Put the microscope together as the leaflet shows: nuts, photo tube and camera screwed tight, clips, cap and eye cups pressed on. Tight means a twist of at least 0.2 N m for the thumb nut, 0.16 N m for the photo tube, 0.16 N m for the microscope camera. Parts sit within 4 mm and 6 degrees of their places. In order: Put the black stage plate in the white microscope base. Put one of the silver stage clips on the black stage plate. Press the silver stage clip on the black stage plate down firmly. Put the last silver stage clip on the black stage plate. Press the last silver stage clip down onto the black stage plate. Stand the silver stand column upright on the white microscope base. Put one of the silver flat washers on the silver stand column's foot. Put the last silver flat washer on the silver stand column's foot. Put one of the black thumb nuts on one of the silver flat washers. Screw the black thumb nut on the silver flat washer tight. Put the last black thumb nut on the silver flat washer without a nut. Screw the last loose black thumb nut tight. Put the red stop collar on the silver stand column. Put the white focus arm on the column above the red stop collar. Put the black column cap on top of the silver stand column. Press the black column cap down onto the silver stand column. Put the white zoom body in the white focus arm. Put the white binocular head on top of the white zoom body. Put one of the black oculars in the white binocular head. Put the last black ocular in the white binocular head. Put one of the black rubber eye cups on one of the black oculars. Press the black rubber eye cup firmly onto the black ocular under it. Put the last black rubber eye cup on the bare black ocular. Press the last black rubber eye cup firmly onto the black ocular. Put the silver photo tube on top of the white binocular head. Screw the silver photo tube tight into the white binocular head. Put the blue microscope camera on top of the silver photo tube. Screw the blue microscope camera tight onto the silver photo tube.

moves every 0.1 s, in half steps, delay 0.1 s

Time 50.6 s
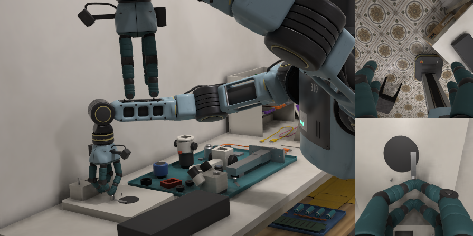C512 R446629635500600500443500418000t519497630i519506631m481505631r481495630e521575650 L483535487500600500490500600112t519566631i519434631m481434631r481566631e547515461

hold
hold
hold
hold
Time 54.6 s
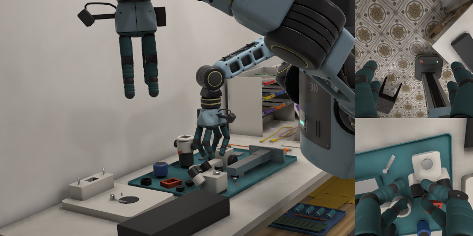C512 R525614662500600500425500433022t519481631i519518631m481519631r481481631e592531678 L484535487500600500490500600112t519566631i519434631m481434631r481566631e547515461

R598578531499508499500
R564582522
R538568515e489510509
R520542507
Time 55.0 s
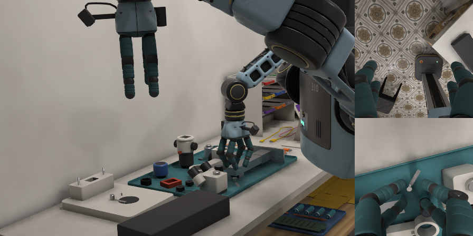C512 R540626667500600499423499436022t519481631i519518631m481519631r481481631e602525672 L484535487500600500490500600112t519566631i519434631m481434631r481566631e547515461

hold
hold
hold
hold
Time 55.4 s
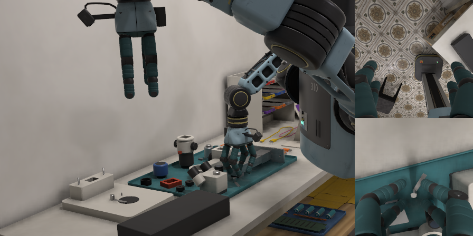C512 R542630668500600499423500437022t519481631i519518631m481519631r481481631e601526673 L484535487500600500490500600112t519566631i519434631m481434631r481566631e547514461

hold
R500518500
R501534501501498499500
R501542501
R503536500
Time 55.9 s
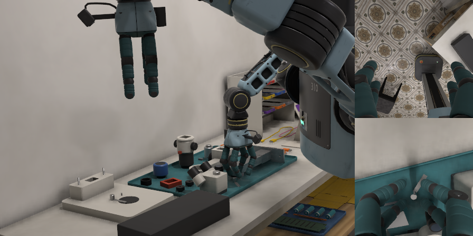C512 R542632668501600499423500436022t519481631i519518631m481519631r481481631e599527674 L484535487500600500490500600112t519566631i519434631m481434631r481566631e547515461

R503522500
R504510498
hold
hold
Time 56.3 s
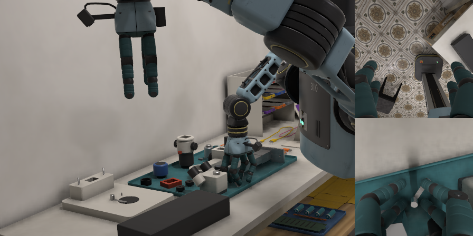C512 R542637668501600500423501436022t519481631i519518631m481519631r481481631e596529676 L483535487500600500490500600112t519566631i519434631m481434631r481566631e547515461

hold
Ri500501500
Rt500505500i500494500m500495500r500505500
hold
Rt500506500m500495500r500505500
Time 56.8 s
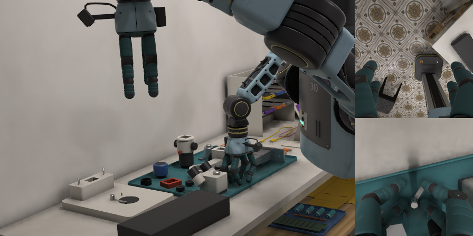C512 R542637668501600500423501436018t519483631i519517631m481517631r481483631e596529676 L483535487500600500490500600112t519566631i519434631m481434631r481566631e547515461

Rt500502499i500498499m500499499r500502499
Rt500506498i500491497m500492497r500509497
Rt500510496i500484493m500485494r500516493
Rt500513494i500480490m500480491r500520490
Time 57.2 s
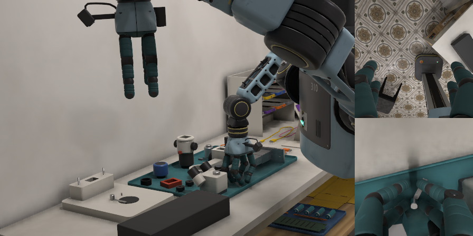C512 R542637668501600500423501436005t519489630i519510630m481513630r481488630e596529676 L483535487500600500490500600112t519566631i519434631m481434631r481566631e547515461

Rt500509496i500486493m500482492r500518492
Rt500495502i500508503m500500501r500499501
Rt500495503
Rm500500501r500500501
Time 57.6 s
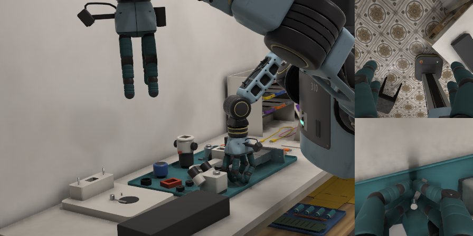C512 R542637668501600500423501436000t519491629i519506629m481513631r481487631e596529676 L483535487500600500490500600112t519566631i519434631m481434631r481566631e547515461

Rm500499501
R501496499
R500484500
R500470500m500498500
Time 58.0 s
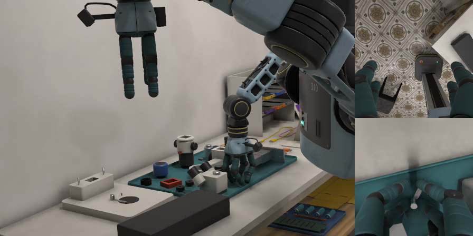C512 R542637668501600500423501436008t519488631i519512631m481513632r481487632e596529676 L483535487500600500490500600112t519566631i519434631m481434631r481566631e547515461

R501460499m500498499r500502500
R501458499
R503470497m500497499
R501484499r500503499
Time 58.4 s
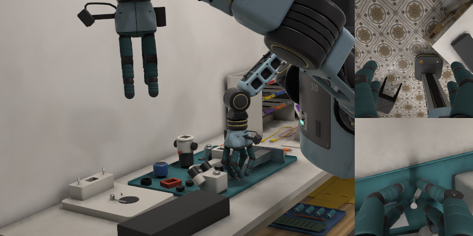C512 R541631668501600500423501436008t519488631i519512631m481513632r481487632e599526674 L484535487500600500490500600112t519566631i519434631m481434631r481566631e547514461

R503494500m500497499
hold
Rm500497498r500503498
hold
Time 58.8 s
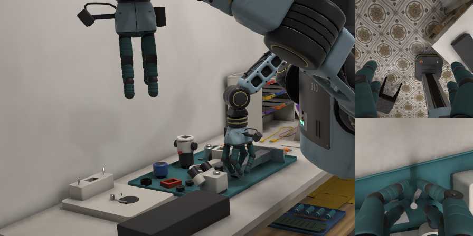C512 R542630668501600500423501436008t519488631i519512631m481513632r481487632e600525673 L483535487500600500490500600112t519566631i519434631m481434631r481566631e547515461

R497486497r500503498
R491462495500498500500r500504499
R469436486500494500500r500504499
R442420475500486500500
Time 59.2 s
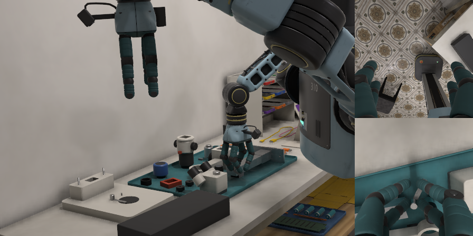C512 R541626668501600500424501435008t519488631i519512631m481513631r481487631e601525673 L483535487500600500490500600112t519566631i519434631m481434631r481566631e547515461

R413418466499478501500e467528525
R386426460499470501500m500496499e433548542
R368440456499466501500e401566551
R358454455499462501500
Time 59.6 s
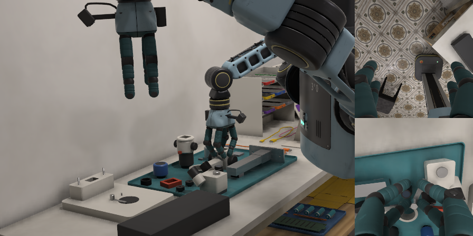C512 R526613662501600500433501426008t519488631i519512631m481513631r481488631e597528675 L484535487500600500490500600112t519566631i519434631m481434631r481566631e547515461

R354470451500460503500
R354484448500458503500
R355504444500458503500
R358526441499460501500
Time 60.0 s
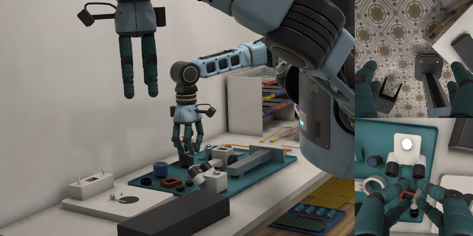C512 R501608655501600500451501413008t519488631i519512631m481513631r481488631e575543683 L483535487500600500490500600112t519566631i519434631m481434631r481566631e547515461

R360544440500462503500
R363558443500464503500e366614437
R371564447500470503500m500496499r500504499
R382566452502476504500r500504498
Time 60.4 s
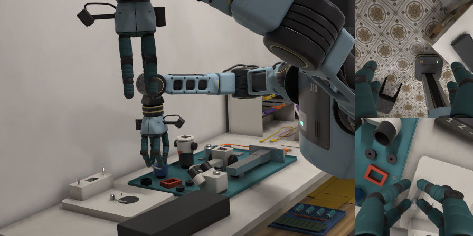C512 R478616646502600499471499404008t519488631i519512631m481513631r481488631e551566678 L483535487500600500490500600112t519566631i519434631m481434631r481566631e547515461

R405560459502484504500m500495498
R430554470r500505498
R458540481
R480522490
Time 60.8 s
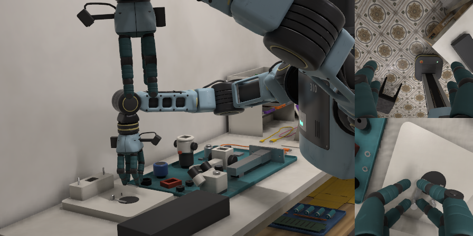C512 R462625640502600499480499402008t519488631i519512631m481512631r481488631e536575666 L483535487500600500490500600112t519566631i519434631m481434631r481566631e547515461

hold
R500502497
hold
Rr500505499
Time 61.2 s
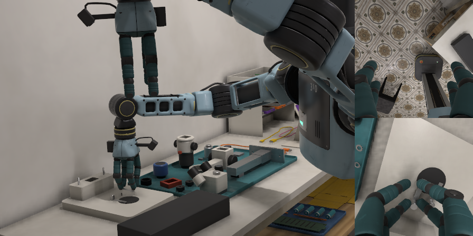C512 R461627639500600499480499402008t519488631i519512631m481512631r481488631e534576664 L484535487500600500490500600112t519566631i519434631m481434631r481566631e547515461

hold
R503508500
R506514500
R506514500503500500500
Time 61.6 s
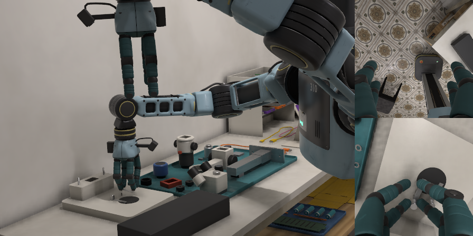C512 R461628639500600499480499402008t519488631i519512631m481512631r481488631e534576664 L483535487500600500490500600112t519566631i519434631m481434631r481566631e547515461

hold
Rr500505498
hold
hold
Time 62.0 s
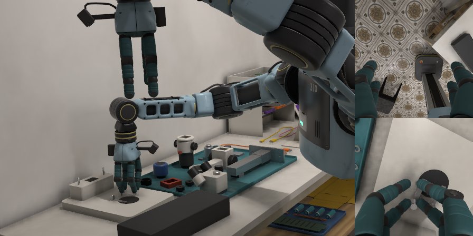C512 R461630640500600500480500402008t519488631i519512631m481512631r481488631e534577664 L483535487500600500490500600112t519566631i519434631m481434631r481566631e547515461

R501498499499500501500
R501500499497498500500
R501504499m500495499
R503506500r500505498
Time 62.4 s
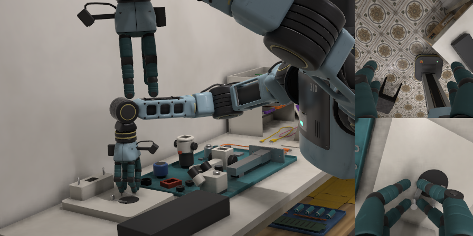C512 R461630639500600499481500402008t519488631i519512631m481512631r481488631e534577664 L483535487500600500490500600112t519566631i519434631m481434631r481566631e547515461

R503506500
hold
Rm500495498
hold
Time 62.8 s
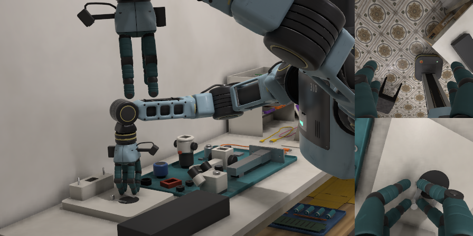C512 R461631639500600499481499402008t519488631i519512631m481512632r481488631e534577664 L483535487500600500490500600112t519566631i519434631m481434631r481566631e547515461

hold
Rt500495500i500506500m500501498r500498498
Rm500502498r500497498
Rm500503498r500497498
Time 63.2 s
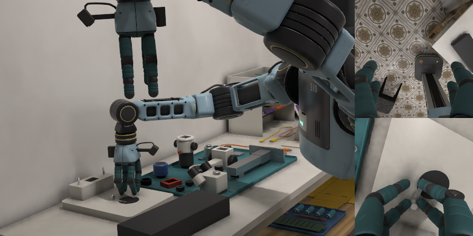C512 R461631639500600499481499402013t519485631i519514631m481513631r481487630e534577664 L483535487500600500490500600112t519566631i519434631m481434631r481566631e547515461

Rm500503500r500497500
R500490500500494503500m500503501r500497501
R496474504500482503500r500498502
R493468505501478501500m500502501
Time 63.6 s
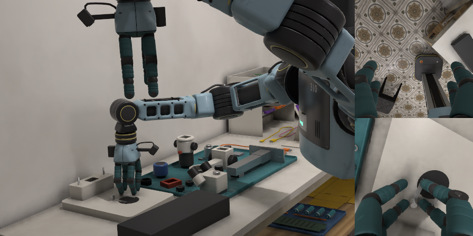C512 R461630640500600499483499402019t519483631i519518631m481516630r481484630e534577664 L483535487500600500490500600112t519566631i519434631m481434631r481566631e547515461

R497474503500482500500r500499501
R500488500
hold
hold
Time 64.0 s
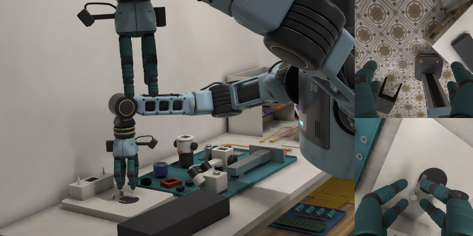C512 R460627640500600499492499400019t519483631i519518631m481517631r481483631e534576664 L483535487500600500490500600112t519566631i519434631m481434631r481566631e547515461

hold
Rt500506500i500496500m500495500r500505500
hold
Rt500506500i500496500r500505500
Rt500506500i500496500m500495500r500505500
Rt500506500i500496500m500495500r500505500
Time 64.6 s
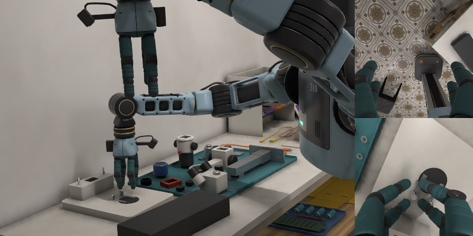C512 R460627640500600499492499400010t519489631i519514631m481513631r481487631e534576664 L483535487500600500490500600112t519566631i519434631m481434631r481566631e547515461

Rt500506500i500496500m500495500r500505500
Ri500496500m500495500r500505500
Ri500496500m500495500r500505500
Ri500496500
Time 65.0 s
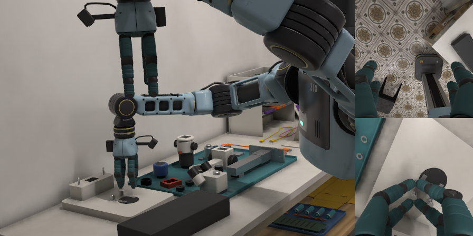C512 R460627640500600499492499400000t519495631i519510631m481508631r481492631e534576664 L483535487500600500490500600112t519566631i519434631m481434631r481566631e547515461

Ri500495500
Rt500502499i500498500r500503499
Rt500507497i500491496m500490495r500511495
Rt500512493i500483491m500481490r500519490
Rt500518489i500473483m500472482r500529482
Rt499522486i500468478m500467477r500533476
R500502500t499524483i500464472m500463470r500537470
R500508500m500463470r500537469
